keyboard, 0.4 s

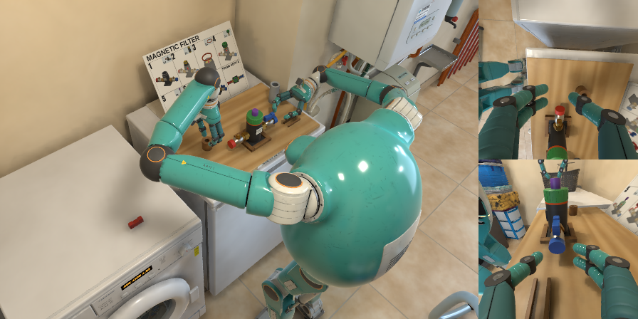R 213 1041 1165, -70 34 -63, -67 0 75, 46, tips 0 -32 146, 12 31 147, -12 31 146. L -59 935 911, 0 100 0, -67 0 75, 30, tips 0 24 146, 12 -23 147, -12 -23 147. Base. Camera 1116, 3 75 66, 100 -4 0

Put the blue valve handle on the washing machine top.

R> x1 L> d64 r20 w64 x1
